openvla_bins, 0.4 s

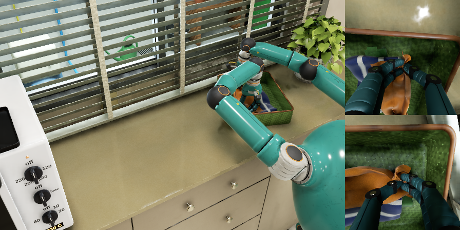R 331 -152 1792, -10 74 66, -14 -67 73, 0, tips 0 -8 146, 12 4 147, -12 3 146. L 356 -27 1629, 2 78 63, -99 11 -11, 0, tips 0 11 146, 12 -5 147, -12 -5 147. Base. Camera 1055, -1 -78 -62

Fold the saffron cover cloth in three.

145 132 134 122 136 118 1 128 128 128 128 128 128 128 128 128 145 132 135 128 128 128 0 128 128 128 128 128 128 128 128 128 128 128 128
